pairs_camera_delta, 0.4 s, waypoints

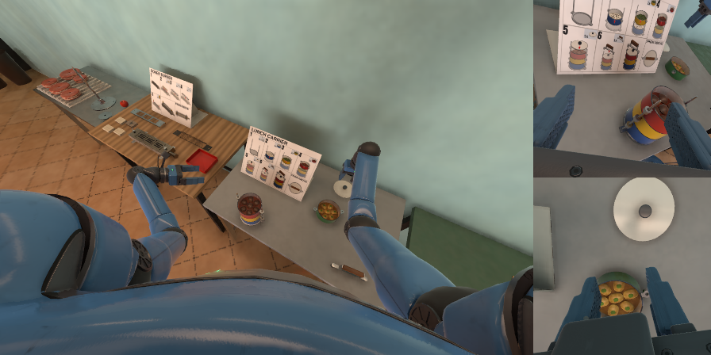R 398 3 882, 2 47 88, 97 19 -13, 50. L -309 -16 810, 84 -4 54, 48 52 -71, 94. Base. Camera 1758, 0 -54 -84

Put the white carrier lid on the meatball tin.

R: position x=+65 y=-39 z=+25 rotation rx=+0.8 ry=+5.0 rz=+7.9 | L: position x=+0 y=+0 z=+0 | base forward=+0 left=+0 turn_left=+0.0
